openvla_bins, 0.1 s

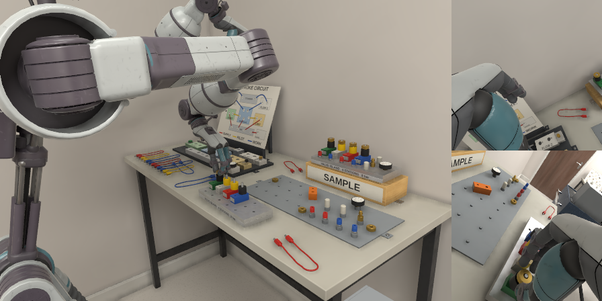R -25 68 1255, 9 97 23, 56 14 -81, 26, tips 21 35 153, 33 81 155, 9 81 154. L 53 -347 1307, 7 96 29, -78 23 -58, 119, tips 22 14 152, 30 -130 154, 6 -130 154. Camera 1372, -7 -96 -29

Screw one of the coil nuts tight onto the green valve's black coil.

128 128 128 125 88 116 56 128 128 128 128 128 128 128 128 128 128 128 128 128 128 128 255 128 128 128 128 128 128 128 128 128
